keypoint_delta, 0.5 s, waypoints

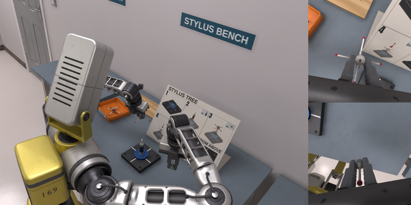R 123 740 667, 0 100 0, 96 0 -27, 15. L -14 775 1026, 23 90 36, 85 0 -53, 21. Base. Camera 927, 4 56 83, 100 -7 0

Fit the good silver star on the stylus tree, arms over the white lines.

R500500500514500496486500504 L501479358496499493537499478 B500500500
